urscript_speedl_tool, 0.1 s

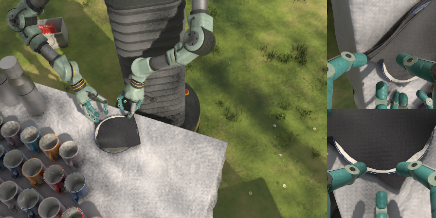R -345 1230 801, 41 82 -41, -90 29 -33, 46, tips 0 -31 147, 27 15 147, -27 16 147. L -215 1233 822, -34 90 -28, 19 -22 -96, 46, tips 0 31 147, 27 -15 147, -27 -15 147. Camera 1278, -4 83 56, 100 5 0

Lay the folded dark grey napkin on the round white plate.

speedl(in_tool([0.036, -0.003, -0.069, 0.00, 0.00, 0.00]), a=5) # right
rq_move(163) # right
set_thumb([0.000, -0.044, 0.000]) # right
set_index([0.043, 0.023, 0.001]) # right
set_middle([-0.040, 0.018, 0.001]) # right
speedl(in_tool([0.004, 0.013, -0.072, 0.19, -0.05, 0.20]), a=5) # left
rq_move(165) # left
set_thumb([0.000, 0.040, 0.000]) # left
set_index([0.034, -0.021, 0.000]) # left
set_middle([-0.037, -0.025, 0.001]) # left
